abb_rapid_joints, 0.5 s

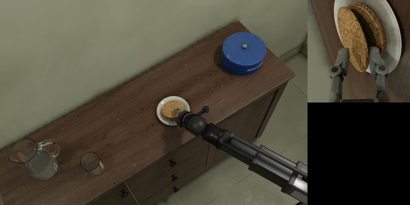R joints -25 108 108 -25 -47 -55, 831 289 54, 75 0 -66, -66 1 -75, 24. Torso joints 483. Camera 275 620 1286, 46 -19 -86, -52 -85 -9
MoveAbsJ [-24.5,108.3,108.3,-25.4,-46.8,-55.0], vmax, fine, tool0;
g_MoveTo 24.3;
Set_torso [483.0];

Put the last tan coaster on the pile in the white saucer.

MoveAbsJ [-25.0,102.9,102.9,-25.7,-47.5,-54.7], vmax, fine, tool0;
